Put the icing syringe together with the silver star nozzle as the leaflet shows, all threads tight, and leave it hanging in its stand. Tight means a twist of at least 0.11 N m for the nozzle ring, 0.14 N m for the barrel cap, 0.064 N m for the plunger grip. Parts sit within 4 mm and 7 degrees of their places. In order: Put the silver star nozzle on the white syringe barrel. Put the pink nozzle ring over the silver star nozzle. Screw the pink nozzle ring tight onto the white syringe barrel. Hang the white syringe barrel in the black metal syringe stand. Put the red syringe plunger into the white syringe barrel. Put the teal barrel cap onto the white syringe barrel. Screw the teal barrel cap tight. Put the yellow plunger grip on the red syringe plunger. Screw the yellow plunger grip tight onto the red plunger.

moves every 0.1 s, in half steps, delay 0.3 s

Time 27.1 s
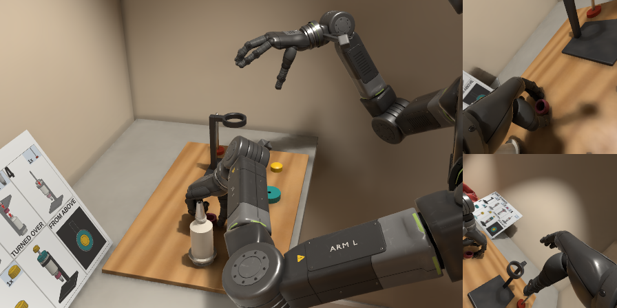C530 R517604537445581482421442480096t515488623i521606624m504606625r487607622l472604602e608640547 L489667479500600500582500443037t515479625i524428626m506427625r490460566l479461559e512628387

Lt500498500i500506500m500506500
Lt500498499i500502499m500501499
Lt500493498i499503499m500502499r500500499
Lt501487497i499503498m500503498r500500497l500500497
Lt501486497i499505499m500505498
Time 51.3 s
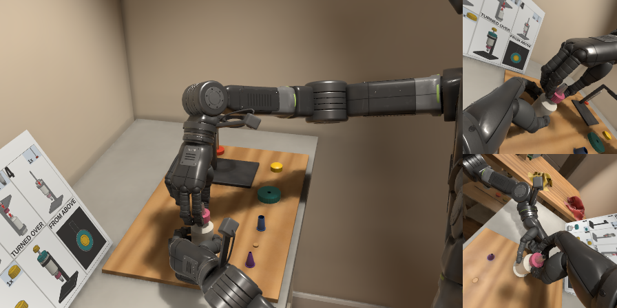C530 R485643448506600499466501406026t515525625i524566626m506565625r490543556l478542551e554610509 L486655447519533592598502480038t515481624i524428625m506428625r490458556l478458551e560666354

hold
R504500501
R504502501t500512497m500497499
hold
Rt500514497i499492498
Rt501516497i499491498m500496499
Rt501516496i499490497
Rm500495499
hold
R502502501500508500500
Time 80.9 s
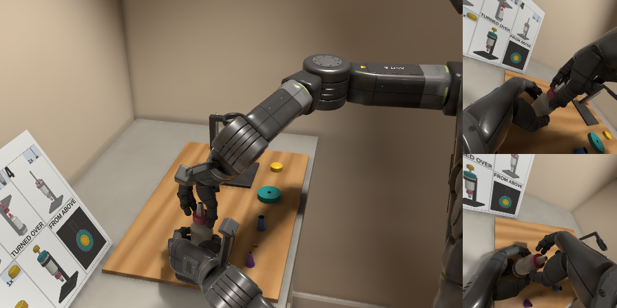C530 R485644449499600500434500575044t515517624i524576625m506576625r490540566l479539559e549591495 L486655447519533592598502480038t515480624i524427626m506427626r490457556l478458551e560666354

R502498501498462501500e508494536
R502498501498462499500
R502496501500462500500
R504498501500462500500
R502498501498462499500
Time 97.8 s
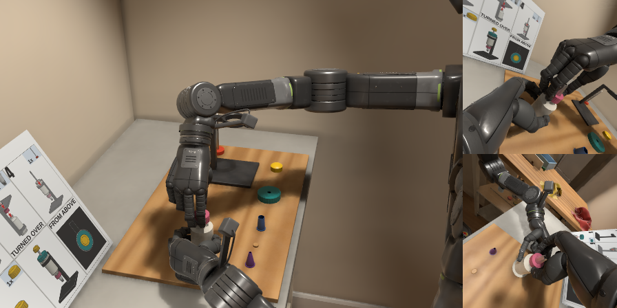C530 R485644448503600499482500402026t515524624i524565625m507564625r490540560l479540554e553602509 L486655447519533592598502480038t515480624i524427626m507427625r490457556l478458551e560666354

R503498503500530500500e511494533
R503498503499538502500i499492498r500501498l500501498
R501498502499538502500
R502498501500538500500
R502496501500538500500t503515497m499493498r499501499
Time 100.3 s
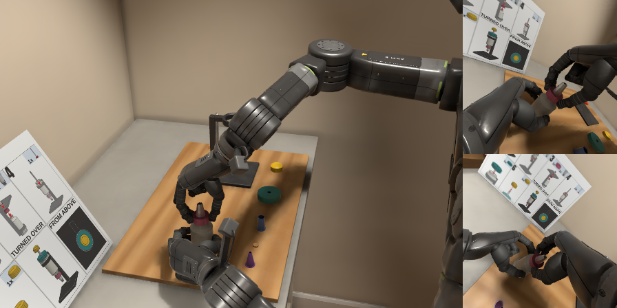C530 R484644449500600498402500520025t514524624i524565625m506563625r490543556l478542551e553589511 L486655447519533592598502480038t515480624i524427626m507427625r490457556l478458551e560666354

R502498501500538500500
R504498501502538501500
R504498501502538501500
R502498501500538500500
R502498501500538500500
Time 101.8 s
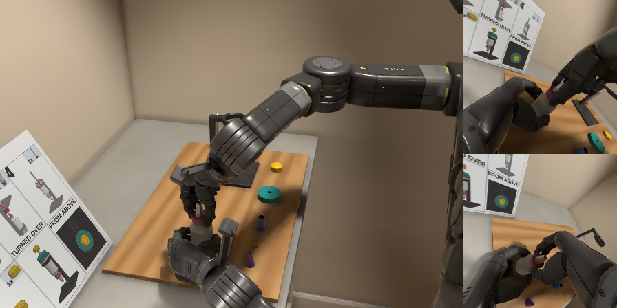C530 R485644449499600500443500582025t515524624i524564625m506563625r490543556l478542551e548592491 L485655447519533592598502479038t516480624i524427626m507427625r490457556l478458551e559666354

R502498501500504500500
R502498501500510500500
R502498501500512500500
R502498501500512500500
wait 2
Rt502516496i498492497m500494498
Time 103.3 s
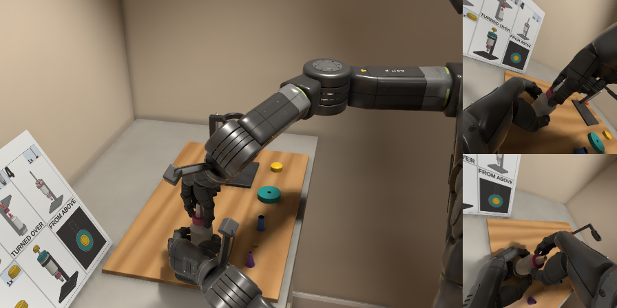C530 R485644449499600500450500586030t514521624i524566625m506565625r490543556l478542551e548592488 L486655447519533592598502479038t516480624i524427626m507427625r490457556l478458551e560666354

Rt500499500m501504500r500499504l501497505
Rt500502500r500499507l501498506
Rr500499505l500500503
Rr500499503l500501503
Rr500500502l501500502
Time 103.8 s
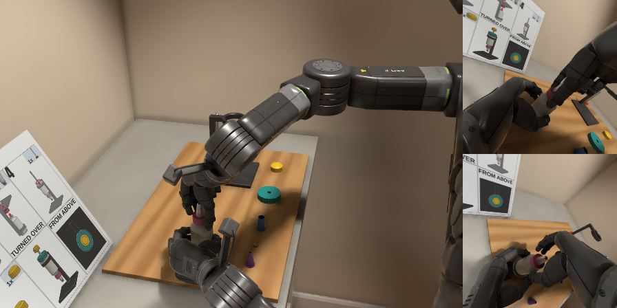C530 R485644449499600500450500586045t515516624i524576625m506577625r490541561l478539555e548592488 L486655447519533592598502479038t516480624i524427626m507427625r490457556l478458551e560666354

Rl501500501
Rl501500501
R502498501500492500500
R502498501500484500500
R504498501499474502500
R503498503499466502500
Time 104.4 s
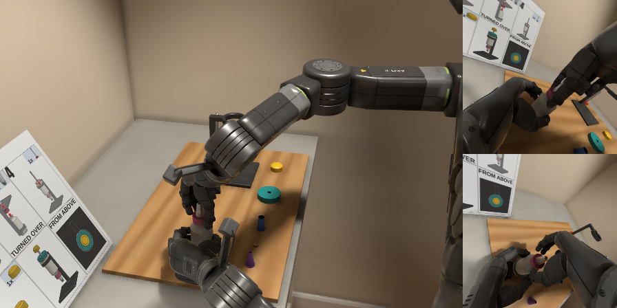C530 R485644449499600500449500586044t515517624i524576625m507576625r490540566l479539559e548592489 L486655447519533592598502480038t516480624i524427626m507427625r490457556l478458551e560666354

R503498503500460500500e505490539 Lt501470491
R502496501500460500500
R502496501498460499500
R502496501498460499500
R502496501500460500500
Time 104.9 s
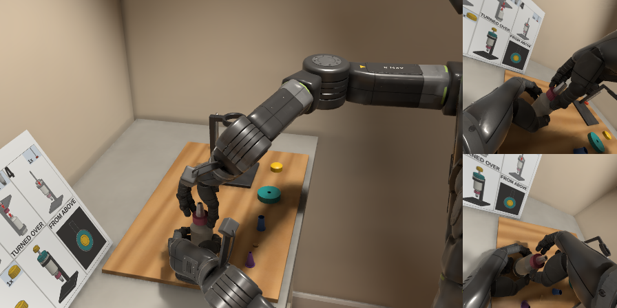C530 R485644449499600500428499569044t515517624i524576625m507576625r490540566l479539559e549591498 L486655447519533592598502480038t515480624i524427626m507427625r490457556l478458551e560666354

R502496501500460500500
R501498502498460499500
R501498502498462501500e510498535
R502498501498462501500
R502498501500460500500
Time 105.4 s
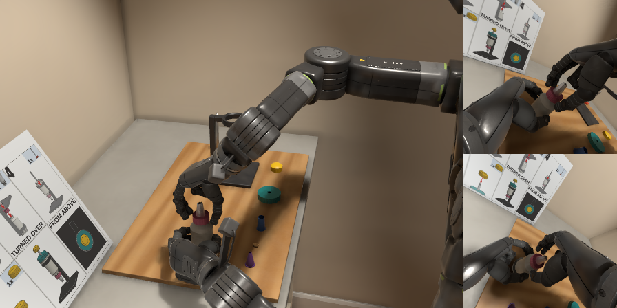C530 R484643449500600500408500539044t515517624i524576625m507576625r490540566l479539559e552591507 L486655447519533592598502480038t515480624i524427626m507427625r490457556l478458551e560666354

R502498501500460500500
R504498501498460499500
R504498501498460499500
R502498501500460500500
R502498501499462502500
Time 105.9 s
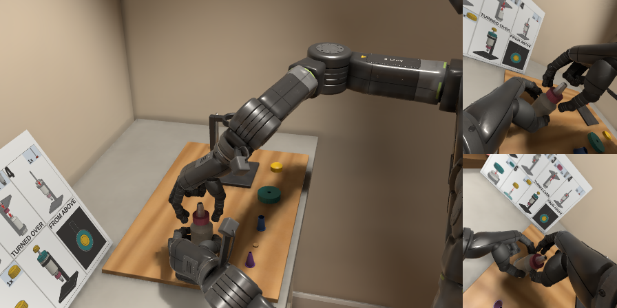C530 R484644449500600499400500504044t515517624i524576625m507576625r490540566l479539559e554592515 L486655447519533592598502480038t515480624i524427626m507427625r490457556l478458551e560666354

R502498501498462501500e509504519
R502498501498460499500
R502498501500460500500
R502498501500460500500
R502498501498460499500
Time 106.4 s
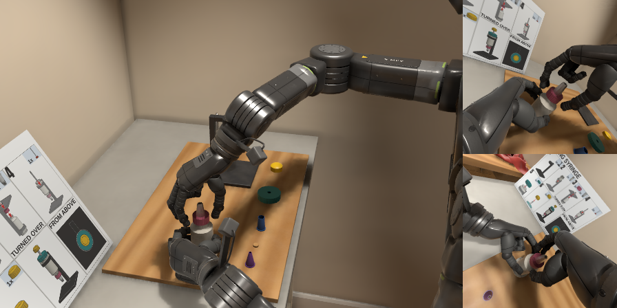C530 R484644448501600498405500469044t515517624i524576625m507576625r490540566l479539559e557594520 L486655447519533592598502480038t515480624i524427626m507427625r490457556l478458551e560667354

R501498502498462499500
R501498502500460500500
R504498501500460500500
R504498501500460500500
R502498501499460502500
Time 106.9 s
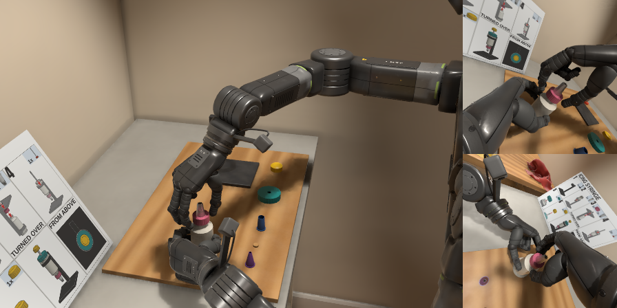C530 R484644448502600499422500438044t515517624i524576625m507576625r490540566l479539559e557597521 L486655447519533592598502480038t515480624i524427626m507427625r490457556l478458551e560667354

R502498501499460502500
R502498501500460500500
R502498501500460500500
R502498501500460500500
R502496501500462500500
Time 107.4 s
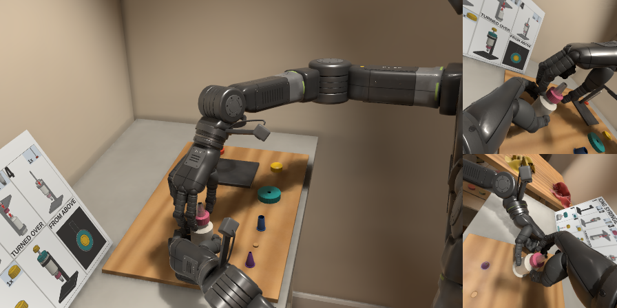C530 R485644448502600499449500414044t515517624i524576625m507576625r490540566l479539559e555602517 L486655447519533592598502480038t515480624i524427626m507427625r490457556l478458551e560667354

R502496501500468500500e488494469
R504498501500476500500
R503498503500488500500
hold
hold
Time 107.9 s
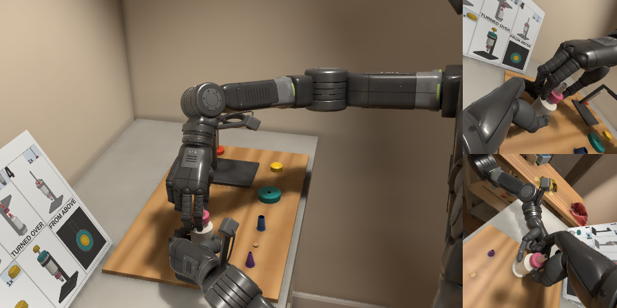C530 R485644448502600499479500402044t515517624i524576625m507576625r490540566l479539559e553602510 L486655447519533592598502480038t515480624i524427626m507427625r490457556l478458551e560666354

R502498501500500500500
hold
hold
Rt500503500i500498500m500497500
Rt500505500i500495500m500495500
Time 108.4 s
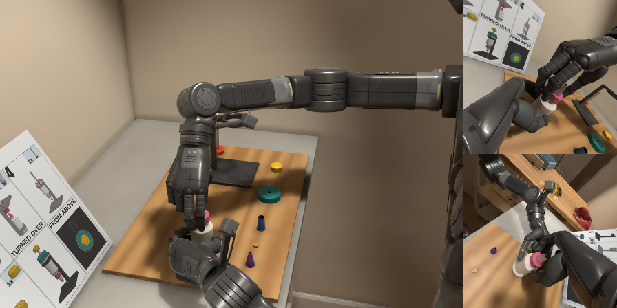C530 R485644448503600499483500402044t515517624i524576625m507576625r490540566l479539559e553602509 L486655447519533592598502480038t515480624i524427626m507427625r490457556l478458551e560666354

Rt500505500
Rt500504500i500495500m500495500
Rt500504500i500495500m500495500
Rt500504500m500495500
Rt500504500i500495500m500495500
Rt500499500i500501500m500495500
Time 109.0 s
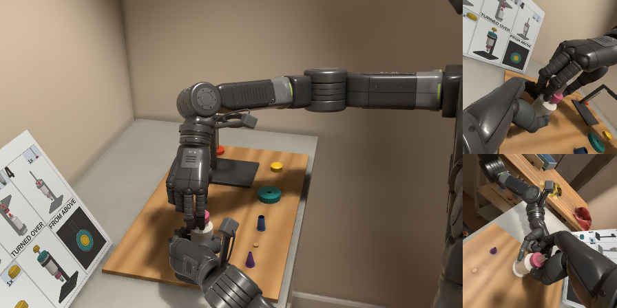C530 R485644448503600499483500402032t515523624i524570625m507570625r490540566l479539559e553602509 L486655447519533592598502480038t515480624i524427626m507427625r490457556l478458551e560666354

Rt500502500i499499500m500499500
Rt501510498i499496499m500497499r500500499l500500499
Rt501518495i499492498m499495497r500500497l500500497
Rt501516496
Ri499491498m500493497r500500497
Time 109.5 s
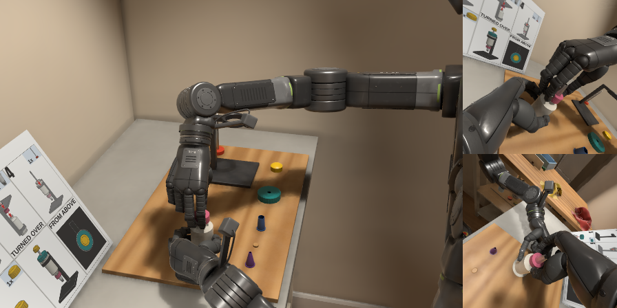C530 R485644448503600499483500402028t515524625i524568626m507566626r490540566l479539559e553602509 L486655447519533592598502480038t515480624i524427626m507427625r490457556l478458551e560667354

Rr500500497l501501498
Rl501501498
Rt501515496r500500497l501501498
Rr500500497l500500498
hold
R502496501500508500500r500501497l500500498
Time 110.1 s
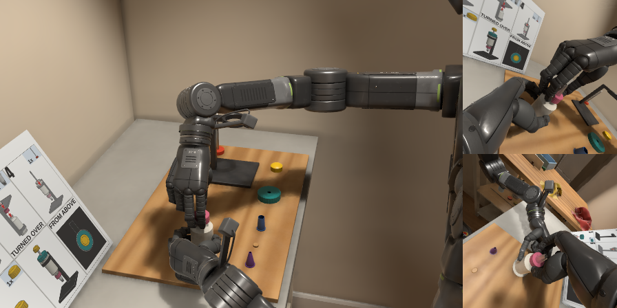C530 R485644448503600499482500402025t515526624i524567626m507565625r490540561l479540555e553602509 L486655447519533592598502480038t515480624i524427626m507427625r490457556l478458551e560666354

R502496501500516500500
R504496501500526500500
R504496501499534502500t503515496m499492498r500501499l500501499
R502496501499538502500
R502496501500538500500e512484529
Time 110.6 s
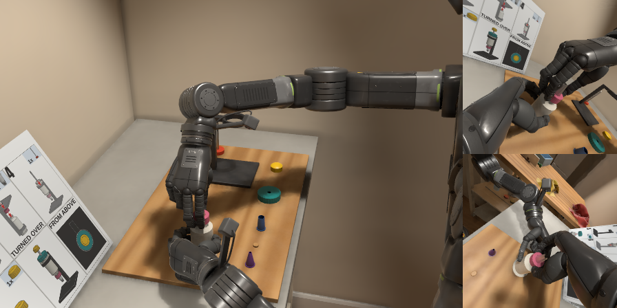C530 R485644448503600499472500404025t514526624i524567626m507566625r490541557l479540552e554602512 L485655447519533592598502480038t515480624i524427626m507427625r490457556l478458551e560666354

R502496501500538500500m500493498r499501499
R502498501500538500500
R502498501500538500500
R502498501500540500500
R502496501500540500500
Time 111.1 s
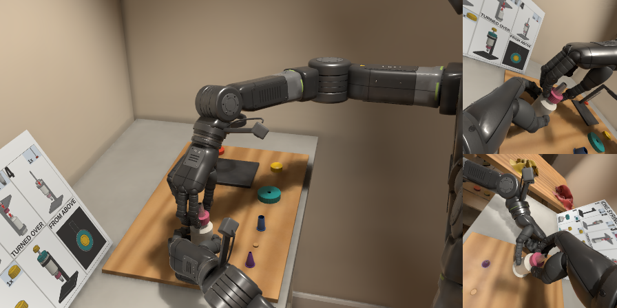C530 R484644448502600499442500419025t515526624i524567626m507565626r490542556l478541551e556599519 L486655447519533592598502479038t515480624i524427626m507427625r490457556l478458551e560666354

R502496501500538500500 Lt503470491
R502498501501538502500
R503496503501538502500
R503496503500540500500
R502498501500540500500e495480490
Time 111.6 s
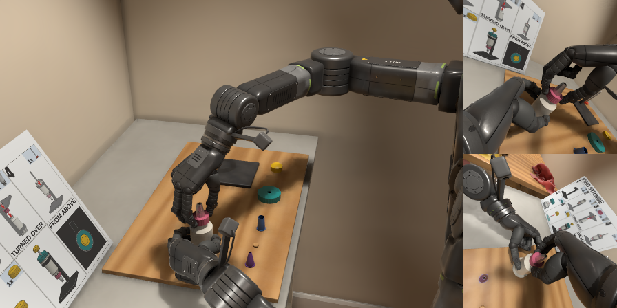C530 R484644448501600499417500444025t515526624i524567626m507565626r490542556l478542551e557595521 L485655447519533592598502480038t515480624i524427626m507427625r490457556l478458551e559666354

R500498500500538500500
R502496499500538500500
R502498501500538500500t502517496m499493497
R502498501500538500500t502519495i499490497m499492496
R502498501500538500500t503521494i498490497m499491496
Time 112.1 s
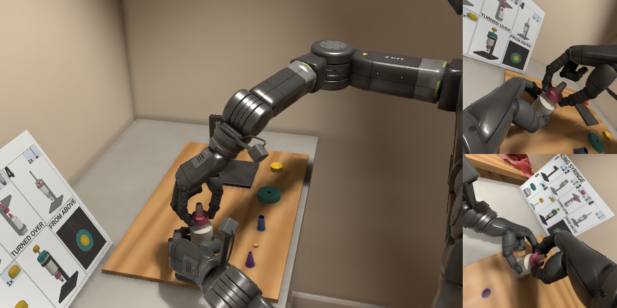C530 R484644448501600498403500475025t515526624i524567626m507565626r490542556l478542551e556591519 L485655447519533592598502480038t516480624i524427626m507427625r490457556l478458551e559667354

R502498501500538500500
R502498501502538501500t505521494e490488472
R501498502502540501500
R501498502500540500500
R501498502500540500500e489510467
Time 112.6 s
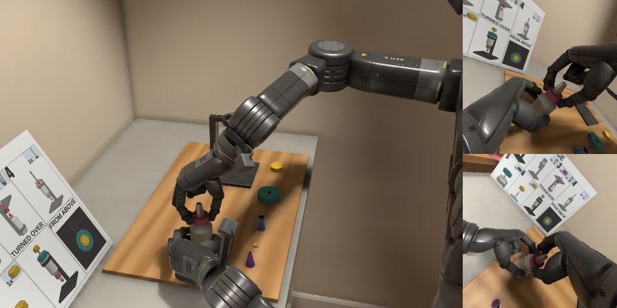C530 R484644449500600499400500509025t513526624i523566625m506565625r490542556l478542551e554590513 L485655447519533592598502479038t516480624i524427626m507427625r490457556l478458551e559667354

R502498501500538500500e489520467
R503498503502540501500t509521494
R504498501500540500500
R502498501500540500500
R502498501500540500500t511521494
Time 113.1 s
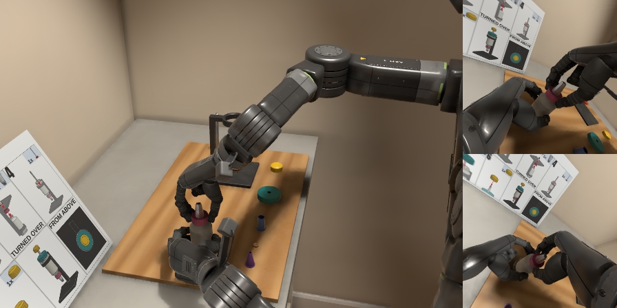C530 R484644449499600499409500542023t510526624i524566625m506564625r490542556l478542551e551591506 L486655447519533592598502479038t516480624i524427626m507427626r490457556l478458551e559666354

R502498501502540499500
R502498501501540498500t513521494i498490497 Lm499516494
R502498501500538500500
R502500501500532500500t512520494i498489497m500496498e496496465
R502500501500524500500m500499500
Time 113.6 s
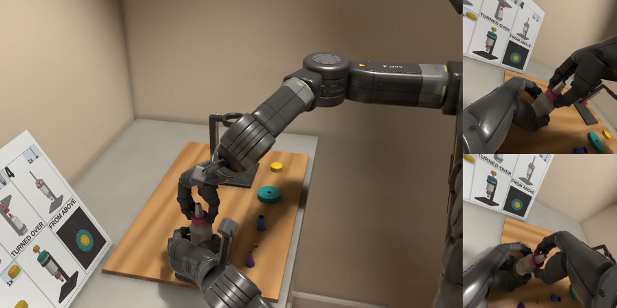C530 R484644449499600500429500570021t511527624i524566625m506561624r490542556l478542551e549592496 L485655447519533592598502479038t516479624i524426626m507426626r490457556l478458551e559666354

R502500501500514500500
Rt513519494i498488496 Lt500472492i498519495m499517494
Rt513518495m500497499
hold
Rt508512497i499491498m500499499
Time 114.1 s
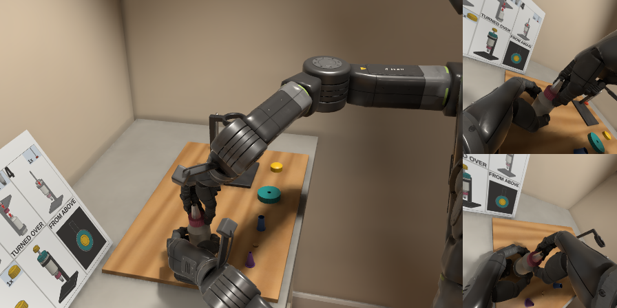C530 R485644449499600500442499582018t513530623i523567625m506558623r490542556l478542551e548592491 L485655447519533592598502479038t517478624i524425626m506426626r490457556l478458551e559666354

Rt502504499i500497499m500501500
Rt500499500i500501500m500502501
Rt500499500i500501500m500503501
Rt501499500i500502500m500504501 L507500504
Rt502499500i500503500m500504500
Rt504495500i500506500m500508501r500499501l500499501 Lt498472492
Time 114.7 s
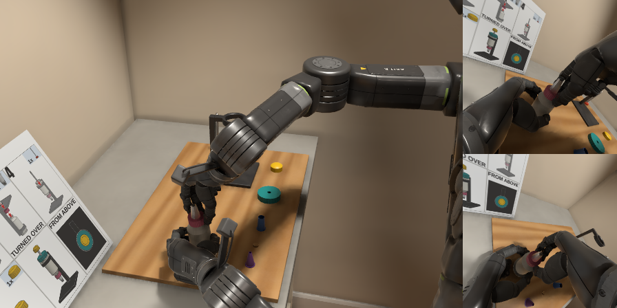C530 R485644449499600500443499582020t511528623i524567625m506558623r490542556l478542551e548592491 L485655447519533593598502480038t517479624i524426626m506426626r490457556l478458551e559666354

Rt506488500i500511500m500515501r500499504l500499504
Rt507485501i500510500m500517502l500499503
Rt506486500i500506500r500499507l501498503
Rt501496501l501498503 Lt501470491i498516496m500515495
Rt499502500r500499505l501499503
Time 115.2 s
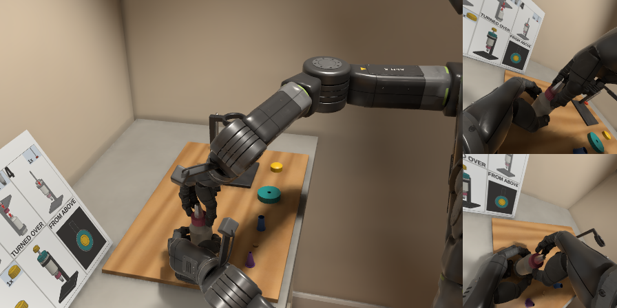C530 R484644449498600500443499582040t514519624i524576625m506571624r490541559l478540554e548592491 L486655447519533592598502479038t514480624i524427625m506427625r490457556l478458551e559666354

Rm501501500r500500502
Rl500500502
Rt499501500r500500501
hold
hold
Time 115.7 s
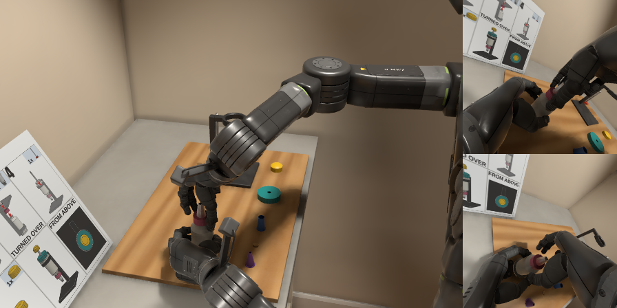C530 R485644449499600500443499582052t515513624i524580625m507580625r490540566l478539559e548592491 L486655447519533592598502479038t514480624i524428625m507427625r490457556l478458551e560666354

R501490502t500495500i500505500m500506500 Lt502469491
R501482502
R501472502
R502466501i500502500
R503460503e502474501
R505458504498500501500
R503458505
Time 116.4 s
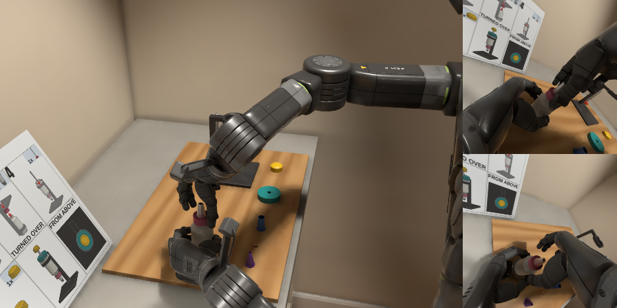C530 R484640449499600500443499582061t515509624i524585625m507586625r490540566l478539559e548590491 L486655447519533592598502479038t514480624i524428625m507427625r490457556l478458551e560666354

R503460505498500501500
R502458507497500503500e504470507
R504458507494500505500e507458512 L502496501t503469491i498517496
R505458510494500505500e508460515 L502486501
R505458510494500505500 L500472500
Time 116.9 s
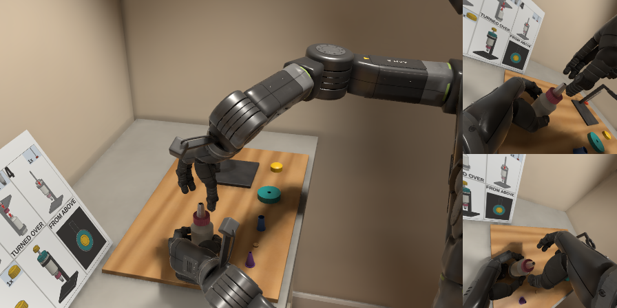C530 R485630450498600498443500582062t515508624i524585625m507586625r490540566l478539559e549583493 L486655447519533592598502480038t514480624i524428625m507427625r490457556l478458551e560667354

R504458514493500504500e509472519 L498456499503498497500
R506458516492500506500e513464525 L495446496506498494500
R507460519489502507500e514466529 L494440492510498486500
R507462519489500509500e513478533 L491438487514496481500
R506466523486500510500e513490541 L488446484518496476500
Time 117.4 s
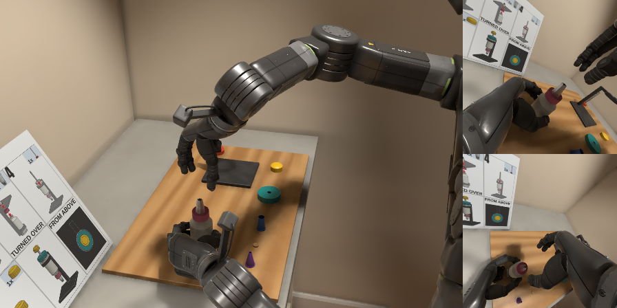C530 R485620452494600493443502582062t515508624i524585625m507586625r490540566l478539559e552574498 L485649447518532593598500480038t514480624i524428625m507427625r490457556l478458551e557666355

R505466525484500512500e515498548 L484450483520496477500
R507474525484500512500e515502548 L484464485520496475500t505469491
R507472525483500514500 L484468485522494475500
R510478524484500512500 L486476483520494475500
R509478519484500512500 L486478483520494475500
